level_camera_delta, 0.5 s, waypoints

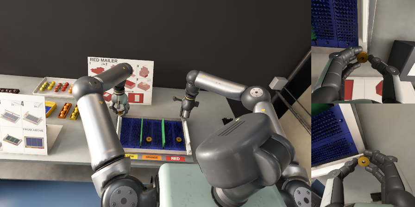R 262 759 714, 1 100 -5, 23 4 97, 28, tips 0 -21 145, 23 10 144, 0 24 147, -23 11 144. L -132 760 713, 0 100 -5, -100 0 -1, 27, tips 0 20 145, 23 -10 144, 0 -24 148, -23 -12 145. Base. Camera 806, 7 68 73, 99 -11 0

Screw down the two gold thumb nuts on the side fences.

R500495501499406505510t500494499i500512502m500502500r500512502 L502496500500406505511t500508500i500487502m500497499r500490501 B500500500
